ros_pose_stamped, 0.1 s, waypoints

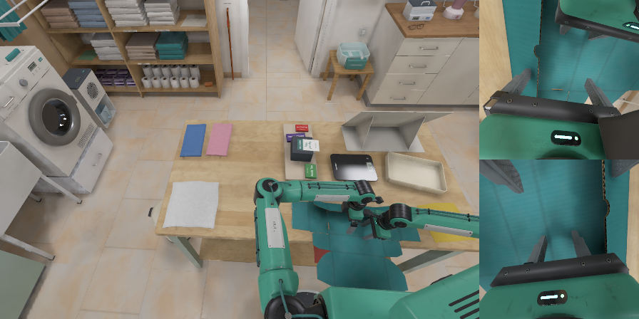R 451 -160 897, 2 26 -96, 100 -6 0, 50. L 486 -74 940, -15 1 -99, -99 5 15, 110. Base. Camera 52 326 1988, 58 8 -81, 7 -100 -5
right_pose: {position: {x: 0.4506, y: -0.1597, z: 0.8968}, orientation: {x: -0.722, y: -0.679, z: -0.097, w: 0.091}}
right_gripper: {position: 0.0500}
left_pose: {position: {x: 0.4856, y: -0.0741, z: 0.9400}, orientation: {x: 0.685, y: -0.724, z: -0.054, w: 0.051}}
left_gripper: {position: 0.1100}
base: {forward: 0.0000, left: 0.0000, turn_left: 0.000}

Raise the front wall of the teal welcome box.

right_pose: {position: {x: 0.4507, y: -0.1597, z: 0.8870}, orientation: {x: -0.720, y: -0.682, z: -0.093, w: 0.092}}
right_gripper: {position: 0.0509}
left_pose: {position: {x: 0.4833, y: -0.0734, z: 0.9346}, orientation: {x: 0.684, y: -0.724, z: -0.067, w: 0.061}}
base: {forward: 0.0000, left: -0.0004, turn_left: 0.000}
